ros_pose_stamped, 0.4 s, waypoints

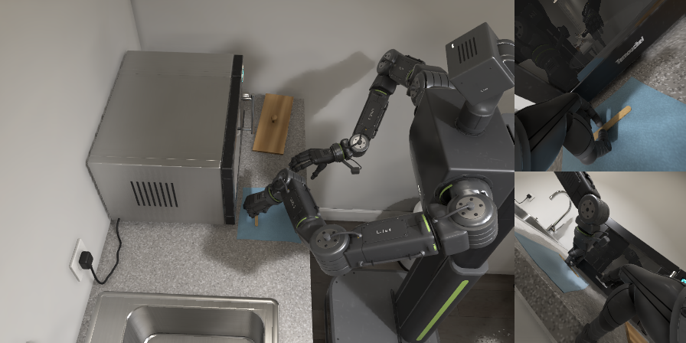R 393 -196 942, 61 20 -77, 73 23 64, 81, tips 13 -10 103, 18 89 104, 3 90 105, -10 90 102, -24 88 86. L 545 -53 913, 0 0 -100, -100 0 0, 1, tips 15 -29 91, 16 -47 91, 5 -37 54, -9 -35 48, -18 -35 44. Camera 523 768 2133, 2 -63 -78, -100 -4 1
right_pose: {position: {x: 0.3931, y: -0.1965, z: 0.9422}, orientation: {x: 0.554, y: 0.759, z: 0.277, w: 0.202}}
right_gripper: {position: 0.0806}
right_thumb: {thumb_x: 0.0126, thumb_y: -0.0103, thumb_z: 0.1033}
right_index: {index_x: 0.0177, index_y: 0.0890, index_z: 0.1043}
right_middle: {middle_x: 0.0034, middle_y: 0.0896, middle_z: 0.1052}
right_ring: {ring_x: -0.0105, ring_y: 0.0900, ring_z: 0.1021}
right_little: {little_x: -0.0236, little_y: 0.0879, little_z: 0.0857}
left_pose: {position: {x: 0.5450, y: -0.0527, z: 0.9135}, orientation: {x: 0.708, y: -0.706, z: 0.000, w: 0.001}}
left_gripper: {position: 0.0008}
left_thumb: {thumb_x: 0.0149, thumb_y: -0.0287, thumb_z: 0.0907}
left_index: {index_x: 0.0155, index_y: -0.0466, index_z: 0.0913}
left_middle: {middle_x: 0.0052, middle_y: -0.0375, middle_z: 0.0539}
left_ring: {ring_x: -0.0088, ring_y: -0.0353, ring_z: 0.0485}
left_little: {little_x: -0.0183, little_y: -0.0348, little_z: 0.0437}

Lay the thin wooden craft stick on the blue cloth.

right_pose: {position: {x: 0.3931, y: -0.1965, z: 0.9423}, orientation: {x: 0.554, y: 0.759, z: 0.276, w: 0.202}}
right_thumb: {thumb_x: 0.0125, thumb_y: -0.0103, thumb_z: 0.1033}
right_index: {index_x: 0.0178, index_y: 0.0890, index_z: 0.1043}
right_middle: {middle_x: 0.0033, middle_y: 0.0895, middle_z: 0.1053}
right_ring: {ring_x: -0.0106, ring_y: 0.0899, ring_z: 0.1022}
right_little: {little_x: -0.0237, little_y: 0.0878, little_z: 0.0858}
left_pose: {position: {x: 0.5450, y: -0.0516, z: 0.9118}, orientation: {x: 0.708, y: -0.706, z: 0.002, w: 0.001}}
left_gripper: {position: 0.0000}
left_thumb: {thumb_x: 0.0154, thumb_y: -0.0335, thumb_z: 0.0886}
left_index: {index_x: 0.0158, index_y: -0.0424, index_z: 0.0891}
left_middle: {middle_x: 0.0052, middle_y: -0.0376, middle_z: 0.0539}
left_ring: {ring_x: -0.0089, ring_y: -0.0355, ring_z: 0.0484}
left_little: {little_x: -0.0178, little_y: -0.0340, little_z: 0.0443}
